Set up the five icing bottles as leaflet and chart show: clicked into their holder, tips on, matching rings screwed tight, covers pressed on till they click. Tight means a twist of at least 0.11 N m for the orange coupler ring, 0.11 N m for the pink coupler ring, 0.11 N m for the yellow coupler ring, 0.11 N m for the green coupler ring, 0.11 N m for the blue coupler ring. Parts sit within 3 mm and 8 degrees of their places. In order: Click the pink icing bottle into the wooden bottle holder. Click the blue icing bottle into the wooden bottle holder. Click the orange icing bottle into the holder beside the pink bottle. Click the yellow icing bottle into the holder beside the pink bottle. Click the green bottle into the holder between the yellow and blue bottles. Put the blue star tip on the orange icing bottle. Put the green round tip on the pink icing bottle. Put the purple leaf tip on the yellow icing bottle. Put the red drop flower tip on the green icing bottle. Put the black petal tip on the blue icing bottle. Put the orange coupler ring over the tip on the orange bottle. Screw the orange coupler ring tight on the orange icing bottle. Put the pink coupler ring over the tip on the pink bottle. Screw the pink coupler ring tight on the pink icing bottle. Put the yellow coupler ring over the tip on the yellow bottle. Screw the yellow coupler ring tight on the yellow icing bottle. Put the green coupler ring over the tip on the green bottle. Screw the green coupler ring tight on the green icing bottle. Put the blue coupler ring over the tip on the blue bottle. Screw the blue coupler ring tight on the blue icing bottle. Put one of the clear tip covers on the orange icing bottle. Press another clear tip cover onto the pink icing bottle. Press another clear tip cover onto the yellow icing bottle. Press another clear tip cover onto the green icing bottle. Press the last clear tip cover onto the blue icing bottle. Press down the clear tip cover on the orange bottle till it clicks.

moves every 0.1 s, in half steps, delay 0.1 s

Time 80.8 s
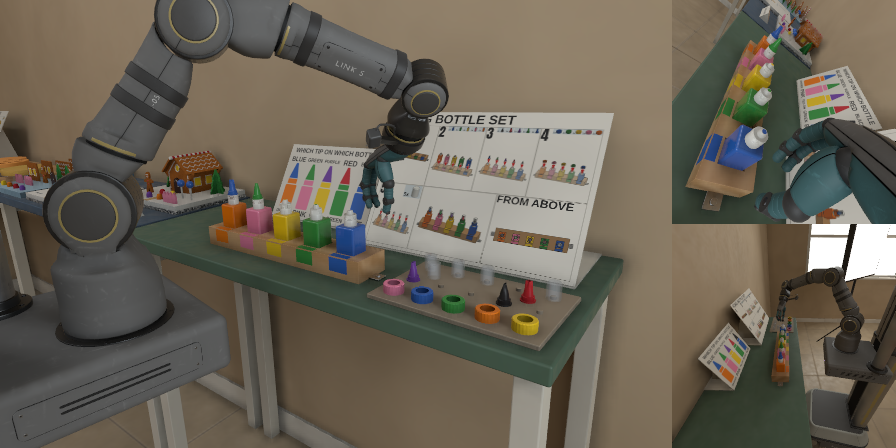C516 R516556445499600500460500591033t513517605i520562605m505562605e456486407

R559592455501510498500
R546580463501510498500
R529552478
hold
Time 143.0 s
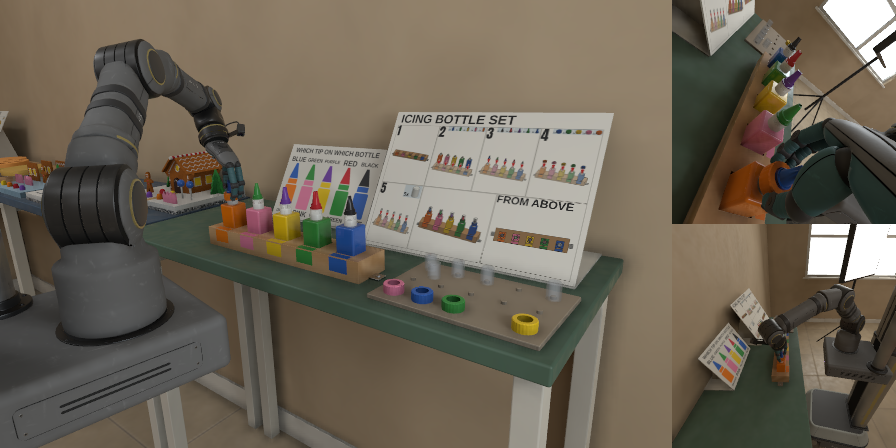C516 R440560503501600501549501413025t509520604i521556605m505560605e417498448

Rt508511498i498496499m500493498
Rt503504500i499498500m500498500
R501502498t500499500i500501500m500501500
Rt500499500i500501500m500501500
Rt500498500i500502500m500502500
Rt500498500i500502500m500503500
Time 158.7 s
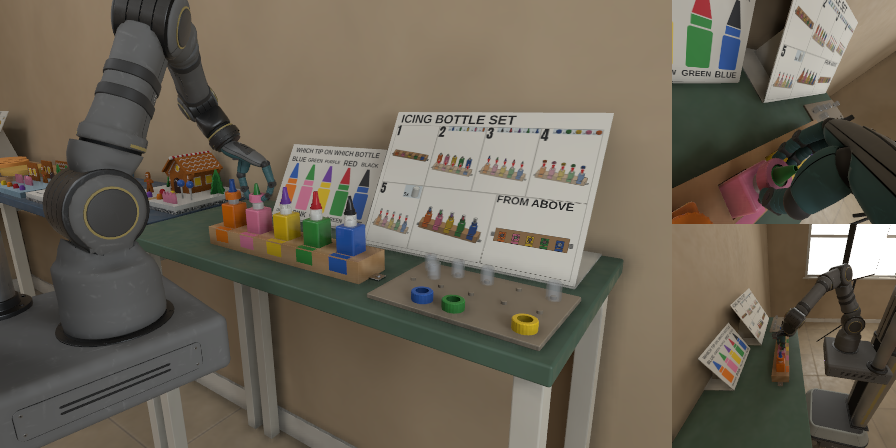C516 R454558491499600501592501461026t513522604i520560606m505560605e437482423

R502504501496630499500e516560580
R503502499497610501500e503546562
R503502499497584501500t501511497i499493498m501495498e491530542
R503500499499548502500t500503500i500498500m500499500
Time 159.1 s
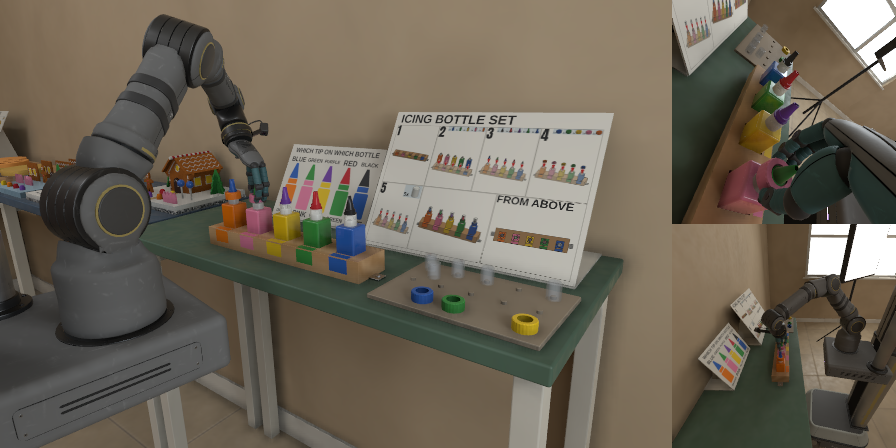C516 R455559491500600500542500409026t513522604i520560606m505559605e441492437

R502500501499522502500t500499500i500501500m500501500
R502500501500506500500t500499500i500502500m500502500e492502504
R500500500t501499500i500502500m500502500
Rt501498500i500503500m500502500
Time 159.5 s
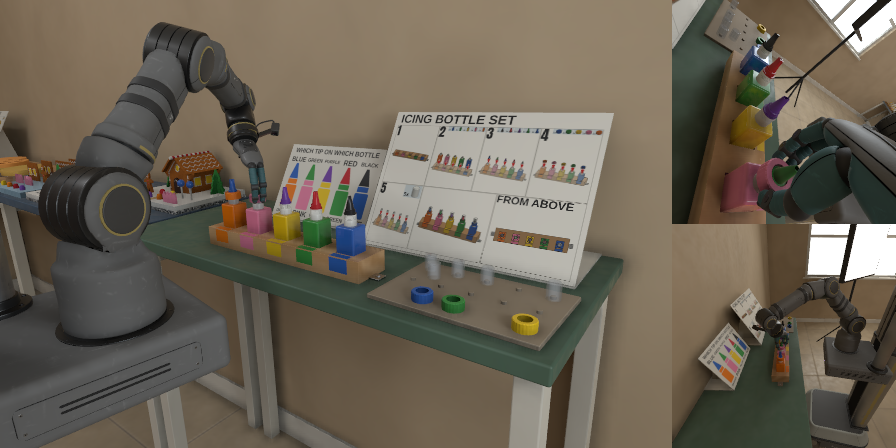C516 R455559491500600500528500404030t513520604i521562606m505561605e439494440

Rt500493500i499506500m500506500
hold
Ri499503500m500503500
hold
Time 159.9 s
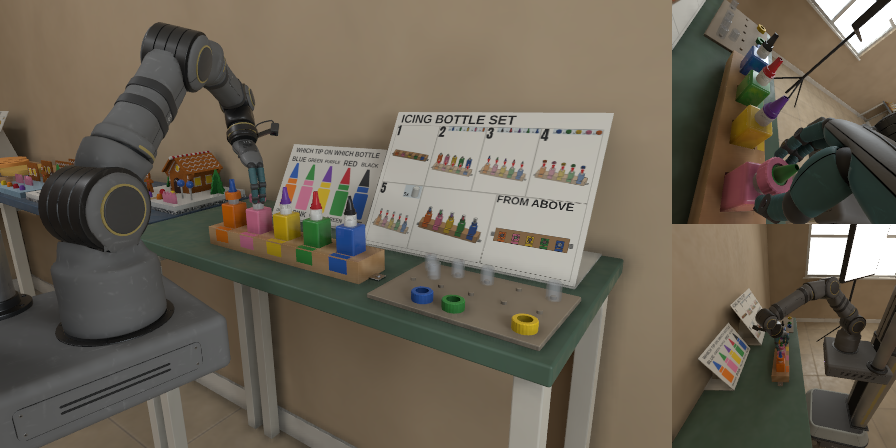C516 R455559492500600500528500404041t513514604i520567606m505567605e439493440

R504498498i500499500
R505498496t500499500
R506496494500492500500e489490495
R504496493500472500500e479482488
R502496497500442500500
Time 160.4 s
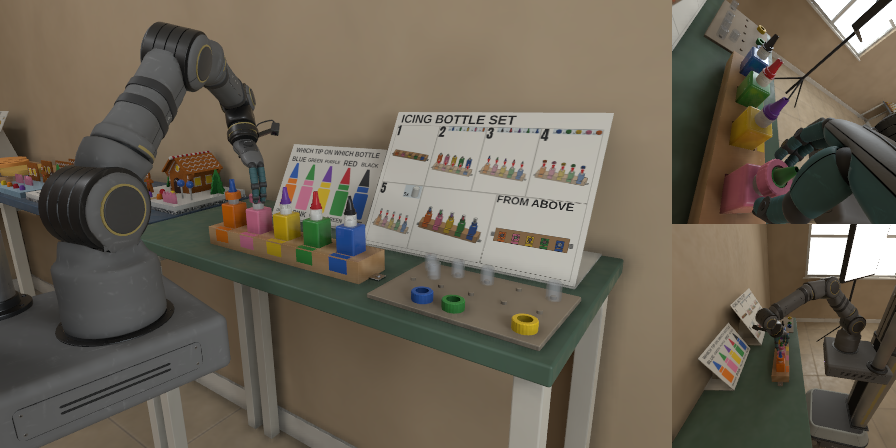C516 R455559491500600500529500404042t513513604i520567606m505567605e438493440

R501496498500408500500
R500496500500384500500
R501494498500370500500
R501494498500366500500
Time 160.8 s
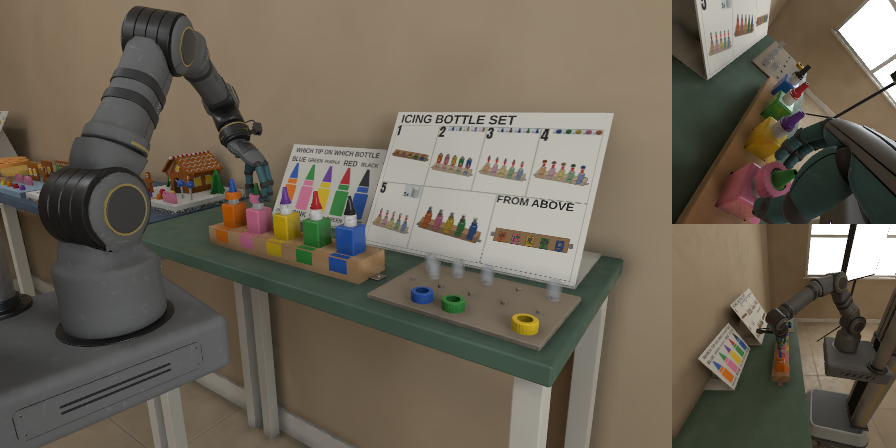C516 R455558491500600500561500421042t513512604i520567606m505567605e434487434

R499496497500366500500
R499498497500366500500
R499498497500366500500
R501498498500370500500
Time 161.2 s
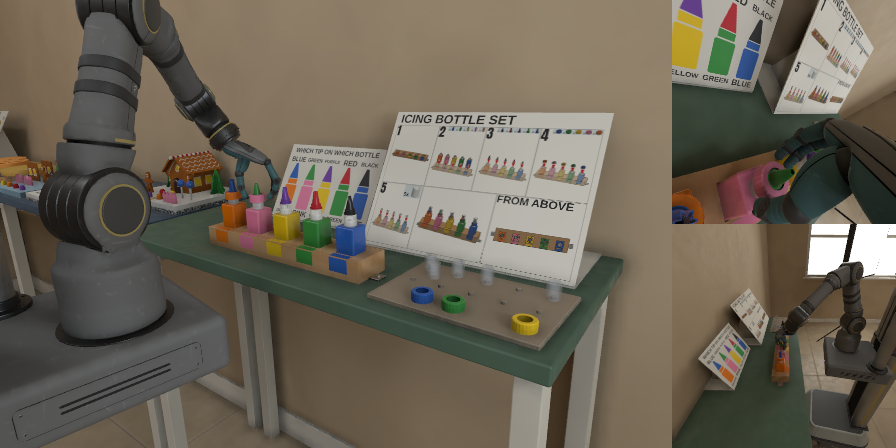C516 R455558491500600500600500498042t513512604i520567606m505567605e427478417

R501498498500380500500
R501500498502392501500
R502498501502404501500
R503496502503416502500
